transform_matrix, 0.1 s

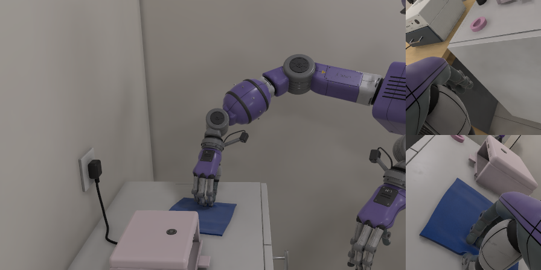R 588 -468 814, 8 5 -100, 85 51 10, 16, tips 16 35 122, 21 64 125, 4 68 124, -12 64 122. L 547 -15 848, 0 0 -100, -100 0 0, 96, tips 15 12 123, 21 -106 124, 4 -106 125, -13 -107 122. Camera 1283 388 1354, -59 -75 -30, -78 63 -4
right matrix: -0.517 0.852 0.082 0.588 0.856 0.514 0.053 -0.468 0.003 0.097 -0.995 0.814; gripper: 0.016; thumb: 0.016 0.035 0.122; index: 0.021 0.064 0.125; middle: 0.004 0.068 0.124; ring: -0.012 0.064 0.122
left matrix: 0.001 -1.000 0.000 0.547 -1.000 -0.001 -0.002 -0.015 0.002 0.000 -1.000 0.848; gripper: 0.096; thumb: 0.015 0.012 0.123; index: 0.021 -0.106 0.124; middle: 0.004 -0.106 0.125; ring: -0.013 -0.107 0.122

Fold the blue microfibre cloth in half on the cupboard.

right matrix: -0.517 0.852 0.080 0.587 0.856 0.515 0.044 -0.469 -0.003 0.091 -0.996 0.811; gripper: 0.021; thumb: 0.015 0.030 0.124; middle: 0.004 0.067 0.125; ring: -0.012 0.062 0.122
left matrix: 0.001 -1.000 -0.001 0.548 -1.000 -0.001 -0.002 -0.015 0.002 0.001 -1.000 0.848
